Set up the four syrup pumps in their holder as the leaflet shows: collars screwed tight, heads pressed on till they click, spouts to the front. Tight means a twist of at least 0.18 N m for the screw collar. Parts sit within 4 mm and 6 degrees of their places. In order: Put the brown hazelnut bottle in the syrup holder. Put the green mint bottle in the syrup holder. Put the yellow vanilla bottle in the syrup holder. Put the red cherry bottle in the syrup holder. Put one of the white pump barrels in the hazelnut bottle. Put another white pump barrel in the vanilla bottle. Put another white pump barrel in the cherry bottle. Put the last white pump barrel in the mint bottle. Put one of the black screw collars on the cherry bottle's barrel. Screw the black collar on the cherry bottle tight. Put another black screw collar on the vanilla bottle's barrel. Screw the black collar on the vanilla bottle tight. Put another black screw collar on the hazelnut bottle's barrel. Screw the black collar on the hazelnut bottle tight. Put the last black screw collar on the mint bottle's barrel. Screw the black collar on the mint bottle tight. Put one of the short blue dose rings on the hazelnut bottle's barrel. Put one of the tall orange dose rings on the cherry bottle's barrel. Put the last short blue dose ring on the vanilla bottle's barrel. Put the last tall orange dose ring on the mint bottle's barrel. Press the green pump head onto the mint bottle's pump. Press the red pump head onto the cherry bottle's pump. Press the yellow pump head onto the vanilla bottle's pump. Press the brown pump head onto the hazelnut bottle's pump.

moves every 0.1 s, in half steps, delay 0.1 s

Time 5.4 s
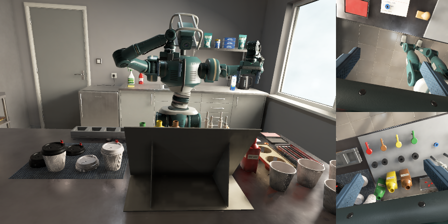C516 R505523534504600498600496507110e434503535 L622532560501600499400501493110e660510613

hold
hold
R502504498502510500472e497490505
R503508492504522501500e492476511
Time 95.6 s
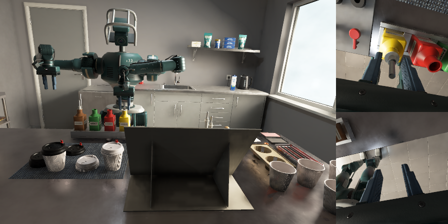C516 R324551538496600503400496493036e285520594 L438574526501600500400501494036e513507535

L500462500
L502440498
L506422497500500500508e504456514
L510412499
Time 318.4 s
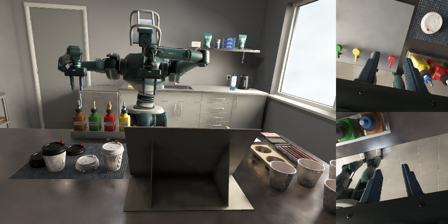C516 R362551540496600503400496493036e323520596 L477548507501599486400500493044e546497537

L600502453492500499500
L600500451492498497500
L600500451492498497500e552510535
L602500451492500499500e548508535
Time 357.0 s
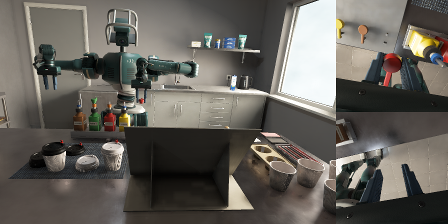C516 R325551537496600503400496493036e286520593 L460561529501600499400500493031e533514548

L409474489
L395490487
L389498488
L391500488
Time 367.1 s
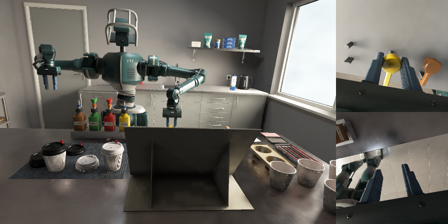C516 R325551537496600503400496493036e286520593 L506603532501600499400501493031e553526584

L502472500
L502486500
L500496500
hold
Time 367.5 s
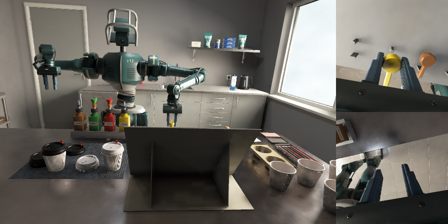C516 R325551537496600503400496493036e286520593 L507598533501600499400501493031e554525586

hold
L488490498
L473476498
L455458494
L441446495
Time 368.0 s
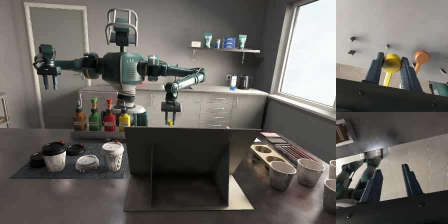C516 R325551537496600503400496493036e286520593 L503594532501600499400501493031e553525584

L428436492
L422430493e479486436
L420428491
L420428491
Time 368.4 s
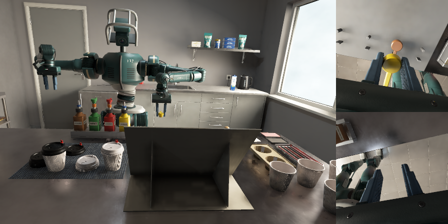C516 R325551537496600503400496493036e286520593 L488581531501600499400501493031e550524574

L418434492
L416440492
L410446491
L405452490e434472421
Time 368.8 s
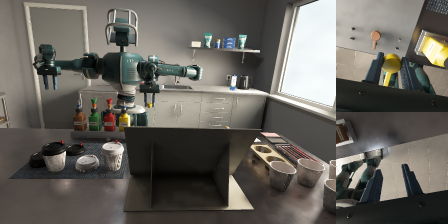C516 R325551537496600503400496493036e286520593 L473569529501600499400501493031e542520558

L402458490
L402462490
L405466490
L416470492
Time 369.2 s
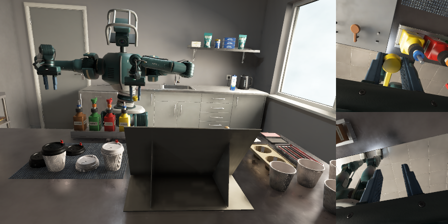C516 R325551537496600503400496493036e286520592 L451558527501600499400501493031e527514542

L435476495
L453482497
L475492498
hold
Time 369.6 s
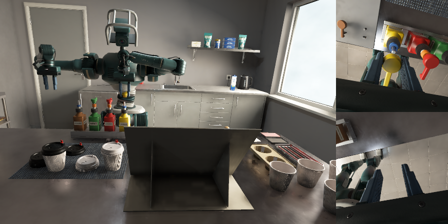C516 R325551537496600503400496493036e286520592 L438554526501600499400501493031e513511534

hold
L502500500
hold
hold
L500506500
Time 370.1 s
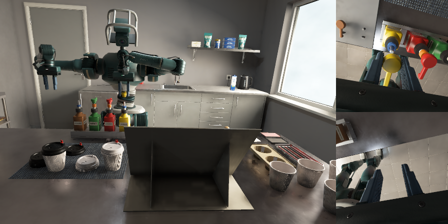C516 R325551537496600503400496493036e286520593 L438554525501600499400501493031e513511533

L500514500500498500500
L500524498
L500528498
L500526498
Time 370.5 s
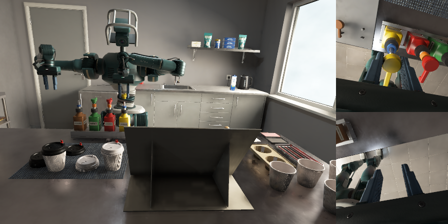C516 R325551537496600503400496493036e286520593 L438556525501600499400501492031e513512533

L500520500
L500516500
L500514500
L502514500
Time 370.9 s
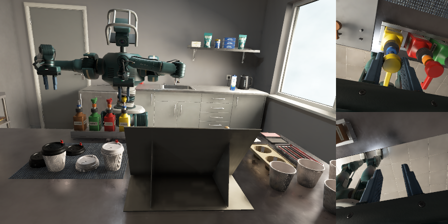C516 R325551537496600503400496493036e286520593 L438561525501600499400501492031e513515533

L502516500
L500520500
L500522500
L502524500
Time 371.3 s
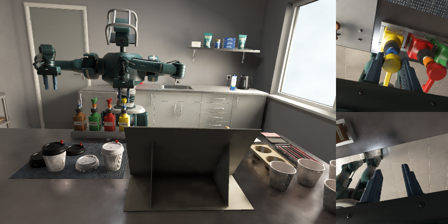C516 R325551537496600502400496493036e286520593 L438564525501600499400500492031e513516533

L502520498
L502520498
hold
hold
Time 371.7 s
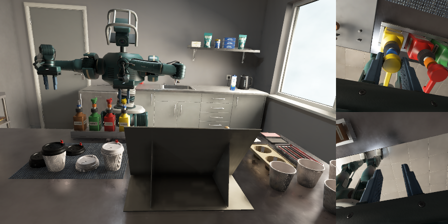C516 R325551537496600502400496493036e286520593 L438564525500600499400500492031e513517533

L502512498
L500504498
L500496498
L500490498
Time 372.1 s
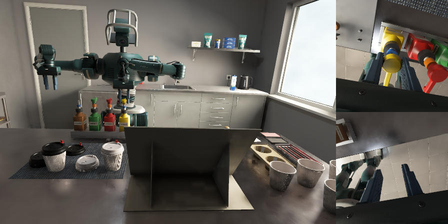C516 R325551537496600503400496493036e286520593 L438564525501600499400501492031e513517533

L500488500
hold
hold
hold
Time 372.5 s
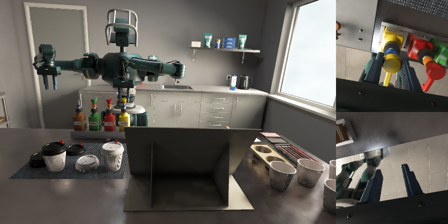C516 R325551537496600503400496493036e286520592 L438563525501600499400501492031e513516533

L500504500e498492500
L500506500e504496501
L500506500
L500506500500500500517
hold
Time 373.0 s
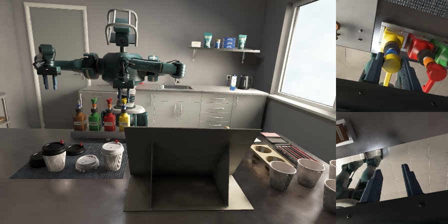C516 R325551537496600503400496493036e286520593 L438564525501600499400501492031e513515533

hold
hold
hold
L500490500
